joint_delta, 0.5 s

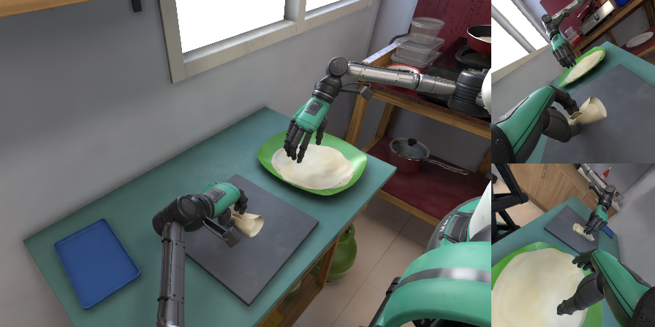R joints 68 60 -60 94 108 -76 -63, 488 -222 77, 0 0 -100, 1 100 0, 88, tips 14 -4 125, 21 99 126, 4 99 126, -13 99 122, -27 97 106. L joints 53 47 -55 97 104 -51 -53, 499 64 36, 6 -33 -94, -18 93 -33, 21, tips 15 -29 124, 23 -64 125, 7 -66 126, -10 -41 63, -21 -39 57. Torso joints 229. Base. Camera 150 411 611, 51 -57 -65, -74 -67 0

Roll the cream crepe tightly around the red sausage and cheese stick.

R500499500499500500500499t500500500i500500500m500500500r500500500l500501499 L558482457505418458596485t500497499i500501500m500502500r500500500l500500501 B500500500
